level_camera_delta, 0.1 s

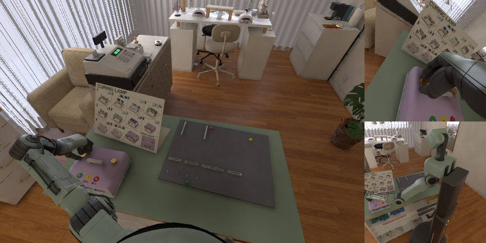R -471 706 468, 0 100 3, 49 -3 87, 17, tips 19 38 148, 31 74 149, 8 74 149, -14 51 68. Base. Camera 816, 0 72 70, 100 0 0

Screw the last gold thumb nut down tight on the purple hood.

R499500500499528499485t502512497i499494498m500494498r500499500 B500500500
